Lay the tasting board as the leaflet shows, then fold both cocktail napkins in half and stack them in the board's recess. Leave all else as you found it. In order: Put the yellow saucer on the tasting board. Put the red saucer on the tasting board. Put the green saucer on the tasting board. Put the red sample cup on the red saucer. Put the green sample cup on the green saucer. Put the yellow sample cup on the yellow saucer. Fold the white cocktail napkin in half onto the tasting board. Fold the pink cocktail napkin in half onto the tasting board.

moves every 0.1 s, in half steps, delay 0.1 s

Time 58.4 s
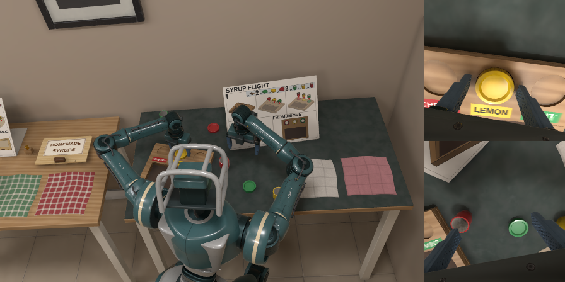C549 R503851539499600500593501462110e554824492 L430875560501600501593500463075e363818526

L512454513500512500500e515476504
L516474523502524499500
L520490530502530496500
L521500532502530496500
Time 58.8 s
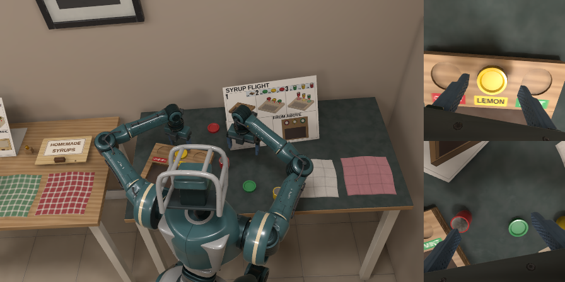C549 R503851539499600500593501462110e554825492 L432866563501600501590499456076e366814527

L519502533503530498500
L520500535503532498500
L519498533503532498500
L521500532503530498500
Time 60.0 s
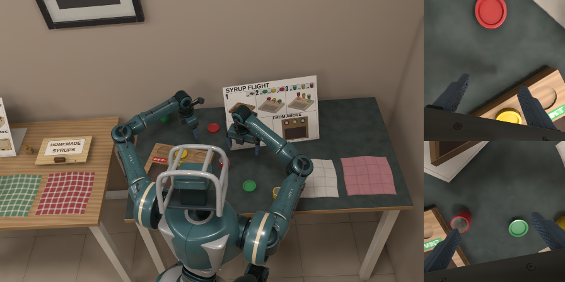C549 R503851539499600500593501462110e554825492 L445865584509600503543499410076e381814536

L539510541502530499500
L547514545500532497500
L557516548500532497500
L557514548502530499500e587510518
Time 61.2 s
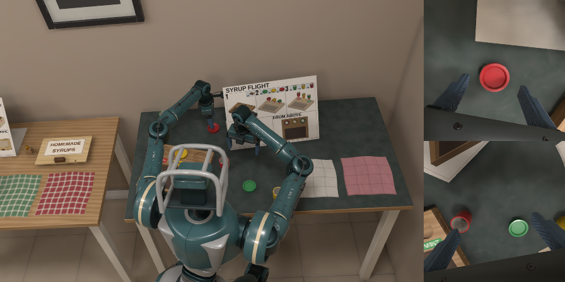C549 R503851539499600500593501462110e554824492 L467871603513599499497499400076e416821543

hold
L499510498
L499520498500500500503
L499534498
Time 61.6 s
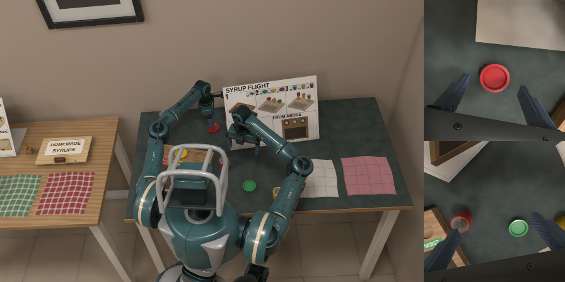C549 R503851539499600500593501462110e554824492 L467872603513599499497499400076e415821543

L499542498500500500496
L500542500
L501534502
L501524502
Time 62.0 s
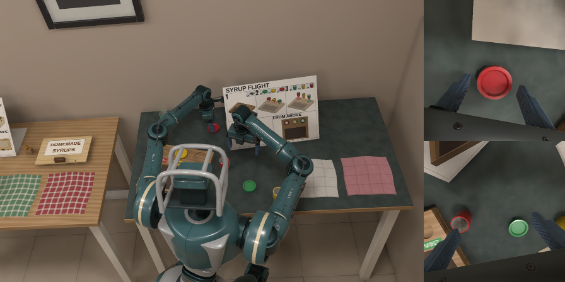C549 R503851539499600500593501462110e554824492 L467880603513599499497499400072e414825544

L500516500
L497510500
hold
L500500500
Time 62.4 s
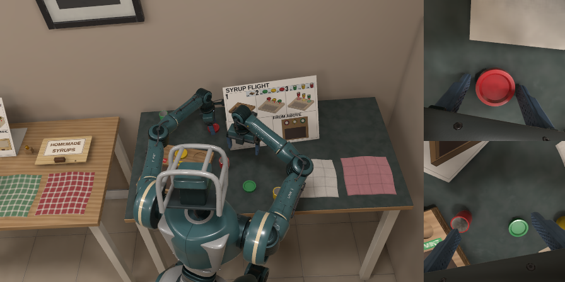C549 R503851539499600500593501462110e554824492 L467883603513599499497499400072e414827544

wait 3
L500500500500500500496
hold
hold
L500500500500500500496
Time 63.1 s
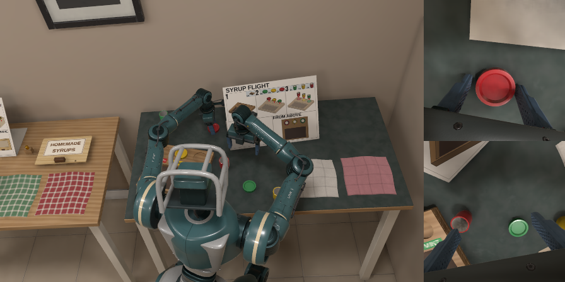C549 R503851539499600500593501462110e554824492 L467883603513599499497499400068e414827544

hold
L500500500500500500496
hold
L500500500500500500496
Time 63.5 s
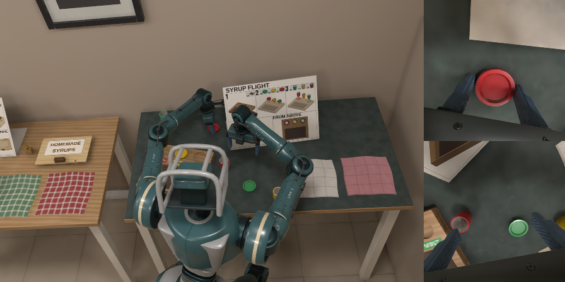C549 R503851539499600500593501462110e554824492 L467883603513599499497499400060e414827544

hold
L500500500500500500496
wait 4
L497484500
L493464497
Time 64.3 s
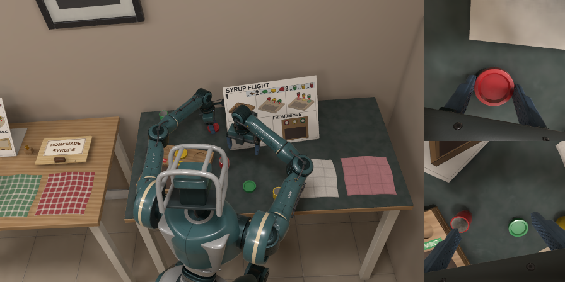C549 R503851539499600500593501462110e554824492 L467883603513599499497499400058e414827544

L489444495
L484436492500498500500e479462495
L472448486500488500500
L461468477500478500500
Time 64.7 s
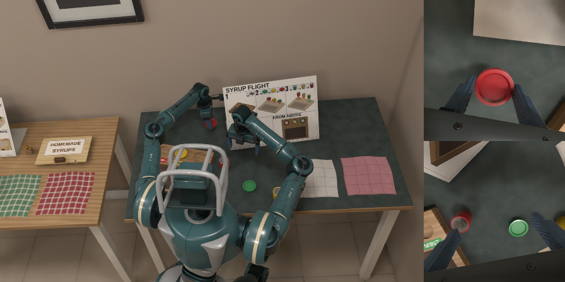C549 R503851539499600500593501462110e554824492 L464872602513599500498500400058e411822543

L449488468500472500500
L444494464500470500500
L441498463497468500500
L443500465497468500500
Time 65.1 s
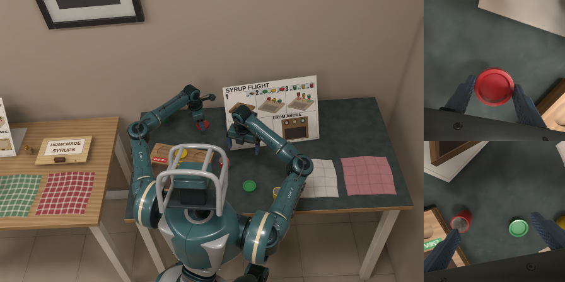C549 R503851539499600500593501462110e554824492 L454869595513599503519500402058e396818541

L446502463498468501500e431492473
L445500461500468500500e432492471
L443498460500468500500e433496469
L441496463498468501500e438500469
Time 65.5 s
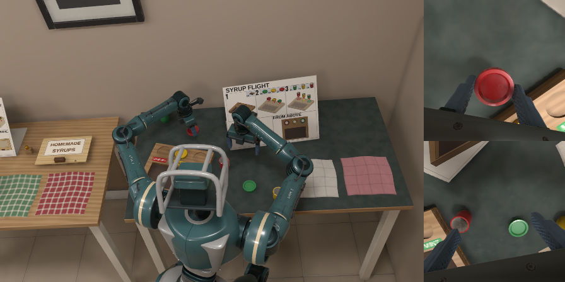C549 R503851539499600500593501462110e554825492 L442869587512599505541500409058e381817536

L444496464498468501500e442502468
L444496464498468501500e444504464
L441496463500468500500
L441496463499470498500
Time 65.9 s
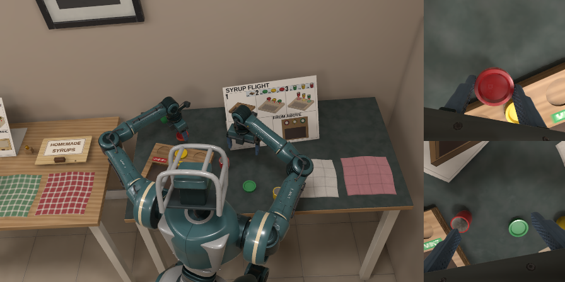C549 R503851539499600500593501462110e554824492 L430869580510599508561500421058e368817529

L443494465499470498500
L444498467498468501500
L444500467498468501500
L443506465498470501500
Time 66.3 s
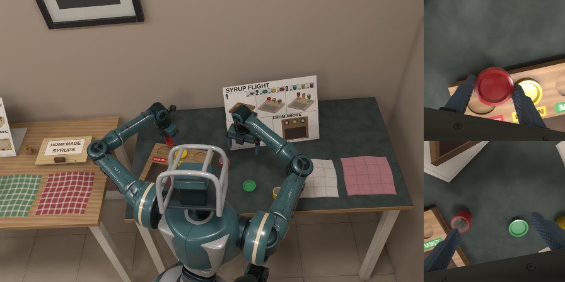C549 R503851539499600500593501462110e554825492 L418868573509599510577499437058e357820521

L455516469500478500500
L470524472500490500500
L480528480
L486524488
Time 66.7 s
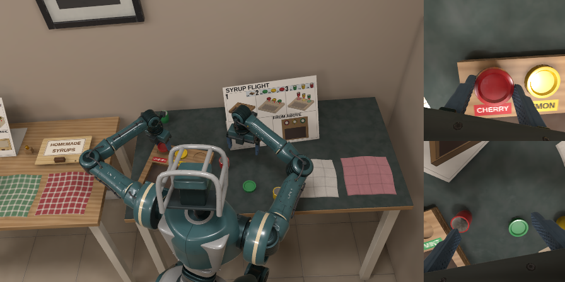C549 R503851539499600500593501462110e554825492 L409872567507599511585499447058e349825513

L493516493
hold
L500500500500498500500
hold
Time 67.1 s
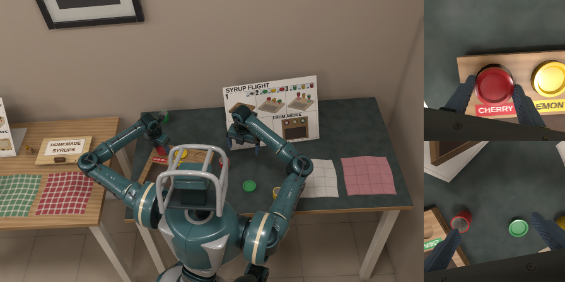C549 R503851539499600500593501462110e554825492 L408875565507599510585499447058e347827511

hold
L501500502
L502502503
L502504503
L501506502
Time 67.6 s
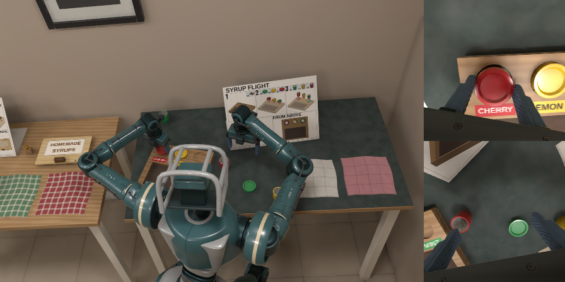C549 R503851539499600500593501462110e554825492 L408875566507599511585499448058e348826511

hold
hold
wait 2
L499502498
L500506500
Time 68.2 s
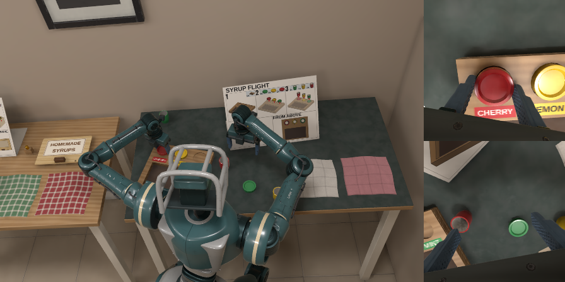C549 R503851539499600500593501462110e554825492 L408876566507599511585499448058e348826511

L500510500
L498510501
L498508501
hold
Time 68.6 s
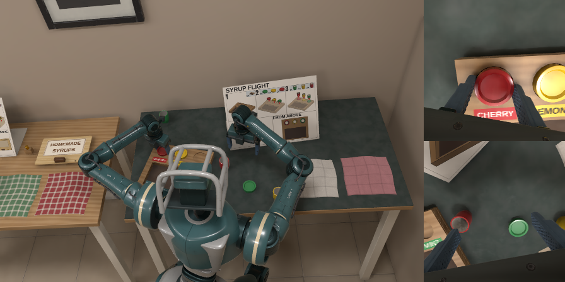C549 R503851539499600500593501462110e554825492 L408877566507599511585499448058e348827511

hold
L500504500500500500514
L500504500500500500513
hold
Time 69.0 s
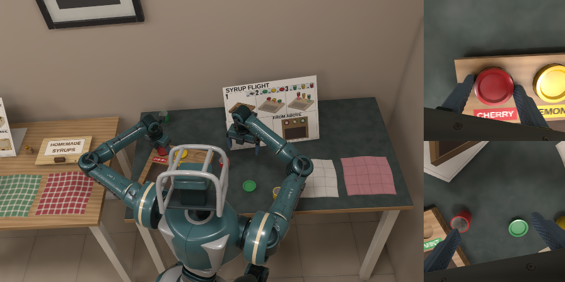C549 R503851539499600500593501462110e554825492 L408877566507599511585500448067e348827511

hold
hold
hold
R511502492500502500500e516490491 L499488498
R525502484500506500496e534480478 L499468496500500500506
